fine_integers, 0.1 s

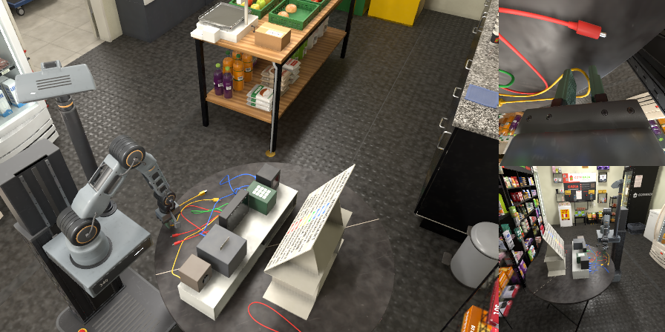R 108 348 30, 0 -1 -100, -16 -99 0, 24. Base. Camera 1055 -322 1535, -42 56 -72, 79 61 1
10776,34826,3045,31264,-2540,44,2418,0,0,0

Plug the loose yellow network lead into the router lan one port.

10775,34834,3290,31269,-2472,45,2418,5,0,-5
